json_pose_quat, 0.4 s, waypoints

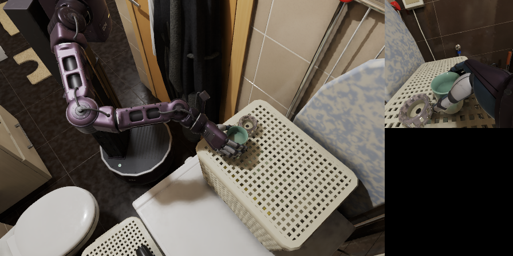R 618 -444 312, 79 23 -57, 37 -92 14, 75, tips 13 -7 104, 18 81 105, 3 81 105, -10 82 102, -24 85 87. Camera 536 -828 1011, -7 51 -86, 100 7 -4
{"arm": {"position": [0.618, -0.444, 0.312], "rotation": [0.026, -0.863, -0.202, -0.463], "gripper": 0.075, "thumb": [0.013, -0.007, 0.104], "index": [0.018, 0.081, 0.105], "middle": [0.003, 0.081, 0.105], "ring": [-0.010, 0.082, 0.102], "little": [-0.024, 0.085, 0.087]}}

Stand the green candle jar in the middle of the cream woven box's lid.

{"arm": {"gripper": 0.069, "index": [0.018, 0.073, 0.105], "middle": [0.003, 0.074, 0.105], "ring": [-0.010, 0.074, 0.102], "little": [-0.024, 0.087, 0.087]}}
